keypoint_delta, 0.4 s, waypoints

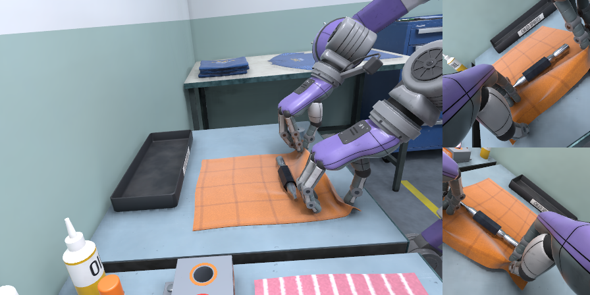R 141 259 546, 1 100 -5, -99 0 -13, 0, tips 12 36 123, 17 47 124, 4 47 124, -13 47 122. L 153 280 390, -4 100 4, 99 5 -12, 39, tips 15 -20 124, 21 -73 125, 4 -73 125, -13 -74 122. Base. Camera 1096, -4 41 91, 100 9 0

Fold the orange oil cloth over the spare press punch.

R500500500t505516495i502488495m500496498r500500500 L495504500477499503527501497t500489500i500511500m500510500r500512500 B500500500
